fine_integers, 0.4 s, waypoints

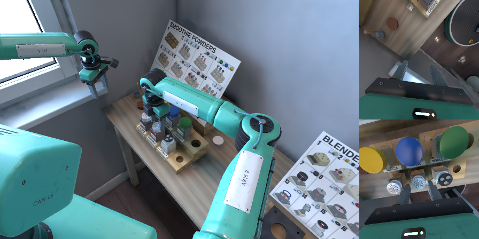R 592 66 926, 0 0 -100, -49 -87 0, 48. L 615 330 991, 0 0 -100, -100 -1 0, 62. Base. Camera 64 -219 1624, 62 22 -75, 36 -93 2
59197,6566,92606,30370,-7958,-65,4786,61526,32957,99082,22362,-22038,75,6163,0,0,0

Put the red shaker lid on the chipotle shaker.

59921,4702,98606,30377,-7986,166,5286,61510,32865,99117,22292,-22134,69,6163,35,0,5
